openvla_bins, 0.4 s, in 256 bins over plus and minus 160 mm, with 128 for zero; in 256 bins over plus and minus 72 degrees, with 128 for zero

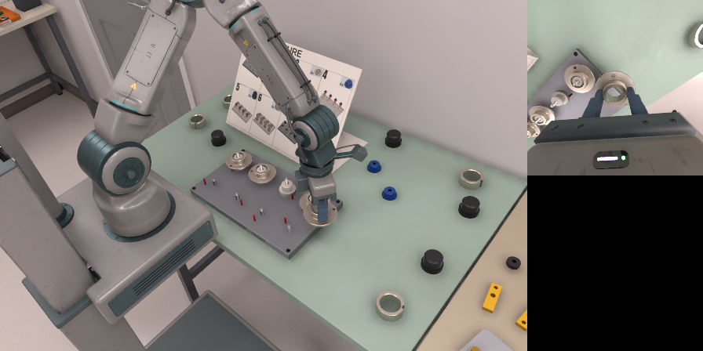R 123 72 981, 12 72 68, 18 66 -73, 43. Base. Camera 850, -12 -72 -68

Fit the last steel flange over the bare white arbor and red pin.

102 92 168 135 173 170 77 128 128 128
